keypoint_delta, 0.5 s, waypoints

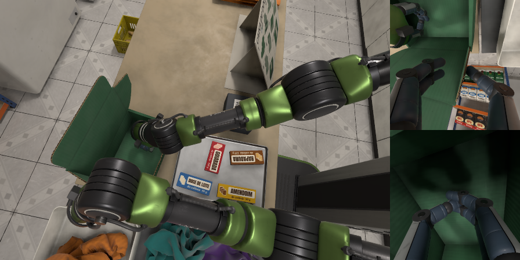R -142 715 200, -18 98 0, 86 16 -48, 0, tips 0 4 137, 12 -6 141, -12 -4 142. L -213 529 55, -31 85 42, -53 21 -82, 35, tips 0 27 145, 12 -24 147, -12 -25 147. Base. Camera 727, 5 94 34, 100 -5 0

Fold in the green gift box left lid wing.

R505515500503501498503501497t500514492i500488493m500486491 L509502528504496513494492507t500498500i500500500m500501500 B500500500
